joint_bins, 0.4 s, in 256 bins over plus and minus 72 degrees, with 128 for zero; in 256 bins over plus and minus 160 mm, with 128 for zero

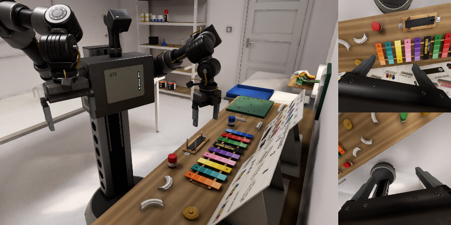R joints -25 147 35 102 -71 47 141, 472 -366 334, 0 0 -100, 0 -100 0, 110. L joints 120 8 -112 78 -80 32 153, 575 109 230, 0 0 -100, 7 100 0, 100. Torso joints 655. Base. Camera 1125 -531 622, -71 58 -40, 63 77 0

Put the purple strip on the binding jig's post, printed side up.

128 128 128 128 128 128 128 255 140 132 107 143 151 137 79 118 127 128 128 128
